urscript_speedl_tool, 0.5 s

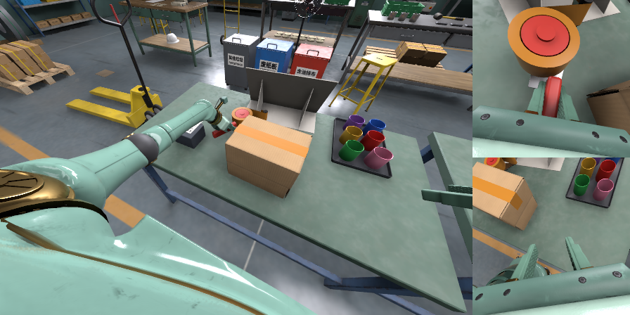R 395 276 130, -9 82 57, 99 0 15, 50. L -18 533 612, 56 74 37, 55 0 -83, 22. Base. Head 26 52. Camera 1359, 0 79 62, 100 0 0

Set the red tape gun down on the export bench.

speedl(in_tool([0.000, 0.000, 0.000, 0.00, 0.00, 0.00]), a=5) # right
rq_move(139) # right
speedl(in_tool([-0.061, 0.003, 0.063, 0.00, 0.00, 0.00]), a=5) # left
rq_move(254) # left
set_base([0.000, 0.000, 0.000])
set_head([0.00, 0.00])
